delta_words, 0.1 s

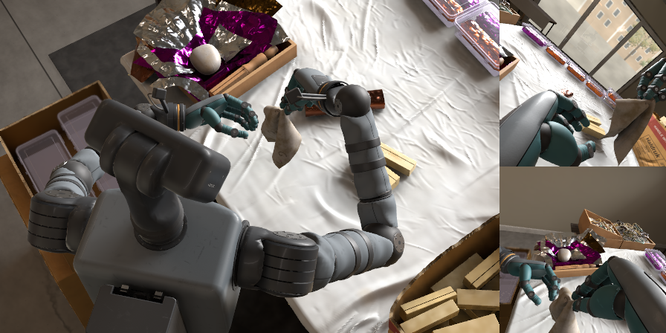R -2 1345 985, -44 90 5, -14 -12 98, 0, tips 15 40 126, 23 52 126, 4 50 126, -13 47 122, -28 49 109. L -91 1454 1013, 82 17 -54, -55 0 -83, 22, tips 15 -28 124, 21 -65 125, 4 -66 125, -12 -66 122, -28 -68 109. Camera 1605, -5 85 53, 100 6 0

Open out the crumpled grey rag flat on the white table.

R right 0 open 1t501514496i498491497m500496498r500500500l500500500 L right 11 down 2 near 6 tipaway 0 open 1t500500500i500500500m500500500r500500500l500500500
